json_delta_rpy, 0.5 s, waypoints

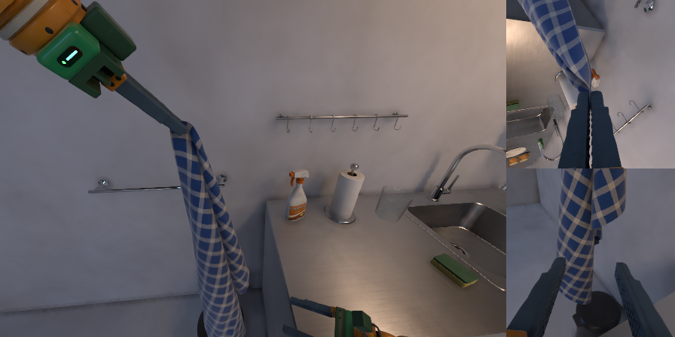R 331 -122 1013, 49 81 -33, 85 -52 -2, 54. L 417 86 1465, 55 -41 -73, 81 46 35, 2. Head -5 28. Camera 144 -10 1529, 88 -8 -47, -9 -100 0

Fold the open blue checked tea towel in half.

{"right": {"position": {"x": -0.1, "y": 0.5, "z": 0.2}, "rotation": {"roll": 0.1, "pitch": 0.1, "yaw": -0.1}}, "left": {"position": {"x": -5.0, "y": 2.5, "z": 12.6}, "rotation": {"roll": -1.5, "pitch": -8.1, "yaw": -15.3}, "grip": 0.04}}
